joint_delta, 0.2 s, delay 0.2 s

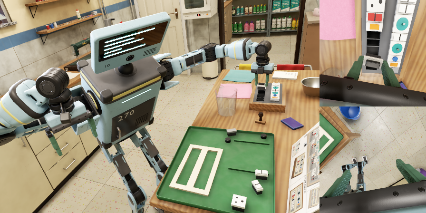R joints 164 68 -96 111 -60 115 -130, 380 -359 337, 0 0 -100, 0 -100 0, 110. L joints 133 90 -97 75 88 -96 -88, 388 694 121, 0 0 -100, 95 30 0, 44. Torso joints 366. Base. Camera 1068 -480 757, -73 49 -48, 62 77 -16

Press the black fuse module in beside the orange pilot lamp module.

L472505497416501530499490 B500500500
